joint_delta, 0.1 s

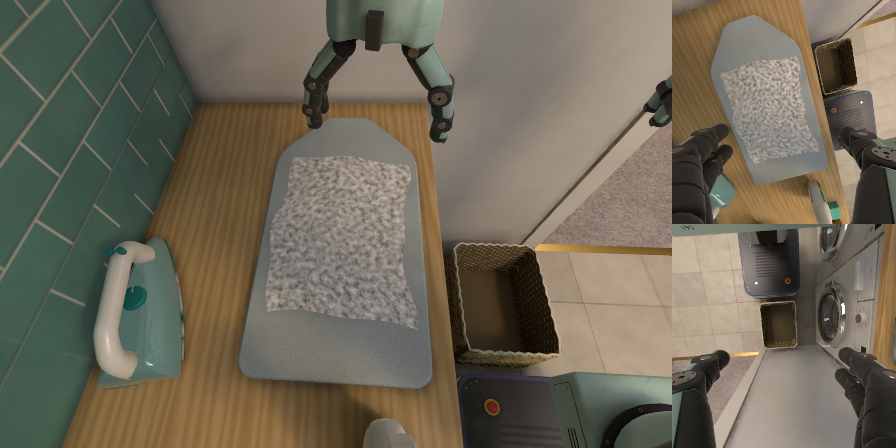R joints -37 33 5 85 -44 92 -62, 502 67 253, -1 2 -100, 13 99 1, 142, tips 0 -83 177, 15 81 178, -15 81 178. L joints 25 6 -2 84 -47 97 22, 449 556 288, 0 0 -100, -22 -97 0, 143, tips 0 84 177, 15 -81 178, -15 -81 178. Torso joints 530. Camera 97 571 604, 51 7 -86, 6 -100 -5

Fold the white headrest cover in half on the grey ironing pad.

R470518504496520486582493t500503500i500495500m500495500 L522493490517516475398491t500495500i500505500m500505500
